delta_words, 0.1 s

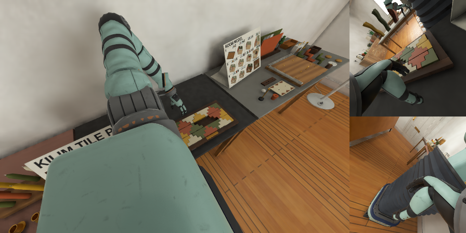R 308 570 -191, 0 100 0, -98 0 -20, 65, tips 13 1 105, 18 78 105, 3 78 105. L -11 570 435, 0 100 -1, -81 0 59, 66, tips 13 0 105, 18 -78 106, 4 -78 105. Base. Head 66 54. Camera 634, -4 82 57, 100 5 0

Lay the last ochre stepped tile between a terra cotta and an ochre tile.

R right 0 close 1t500500500i500500500m500500500 L left 24 away 21 ccw 8 open 1t500500500i500500500m500500500 B500500500
